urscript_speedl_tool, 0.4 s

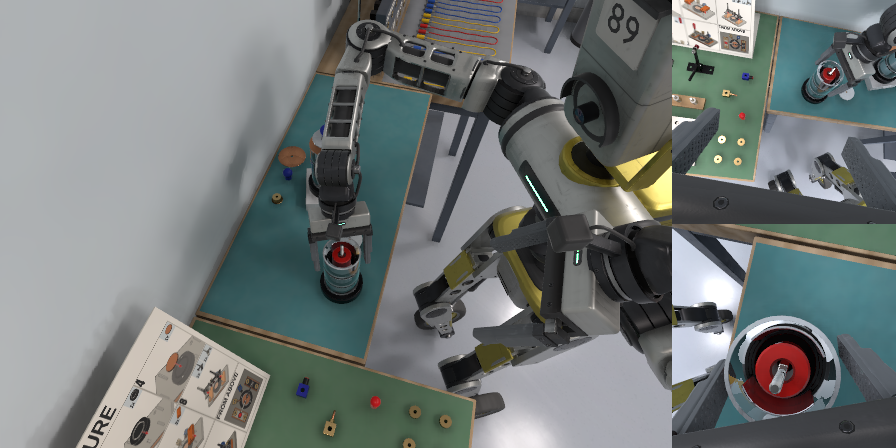R 8 747 395, 6 93 -37, -99 0 -16, 92. L 181 442 199, -56 80 21, 35 0 94, 110. Base. Camera 867, 0 84 54, 100 1 0

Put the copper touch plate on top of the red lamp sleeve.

speedl(in_tool([-0.020, 0.001, -0.051, 0.00, 0.00, 0.00]), a=5) # right
rq_move(42) # right
speedl(in_tool([0.000, 0.000, 0.000, 0.00, 0.00, 0.00]), a=5) # left
rq_move(0) # left
set_base([0.000, 0.000, 0.000])
